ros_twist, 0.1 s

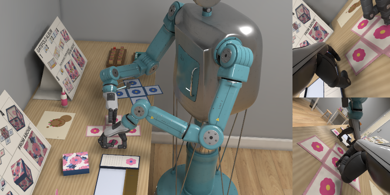R 470 -7 21, 8 24 -97, 29 92 26, 0, tips 21 44 80, 17 48 125, 6 44 75. L 517 144 10, 6 9 -99, -95 31 -3, 22, tips 16 -22 107, 17 -72 107, 6 -44 74. Base. Camera 857 1322 1040, -32 -78 -54, -93 36 3

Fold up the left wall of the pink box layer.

right_twist: {linear: {x: 0.007, y: 0.002, z: -0.029}, angular: {x: 0.00, y: 0.00, z: 0.00}}
right_gripper: {position: 0.000}
right_thumb: {thumb_x: 0.000, thumb_y: 0.000, thumb_z: 0.000}
right_index: {index_x: 0.000, index_y: 0.000, index_z: 0.000}
right_middle: {middle_x: 0.000, middle_y: 0.000, middle_z: 0.000}
left_twist: {linear: {x: 0.000, y: 0.000, z: 0.000}, angular: {x: 0.00, y: 0.00, z: 0.00}}
left_gripper: {position: 0.022}
left_thumb: {thumb_x: 0.000, thumb_y: 0.000, thumb_z: 0.000}
left_index: {index_x: 0.000, index_y: 0.000, index_z: 0.000}
left_middle: {middle_x: 0.000, middle_y: 0.000, middle_z: 0.000}
cmd_vel: {linear: {x: 0.000, y: 0.000}, angular: {z: 0.00}}
